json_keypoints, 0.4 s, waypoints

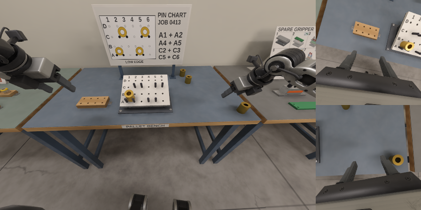R 549 -297 127, 44 9 -89, 29 -96 5, 68. L 388 380 220, 43 8 -90, 18 -98 0, 68. Base. Head 6 44. Camera 122 8 434, 71 7 -70, 10 -99 0
{"right": {"points": [495.8, -308.1, 234.0, 536.0, -255.0, 124.8, 561.5, -339.6, 128.9]}, "left": {"points": [336.3, 370.1, 327.2, 396.0, 336.5, 219.3, 380.6, 423.1, 219.7]}, "base": [0.0, 0.0, 0.000], "head": [0.104, 0.770]}

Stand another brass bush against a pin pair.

{"right": {"points": [522.8, -409.4, 198.8, 564.6, -362.9, 87.2, 570.2, -451.2, 87.6]}, "left": {"points": [336.3, 370.2, 327.2, 396.1, 336.6, 219.3, 380.6, 423.2, 219.7]}, "base": [-0.1, 0.0, 0.000], "head": [0.106, 0.767]}
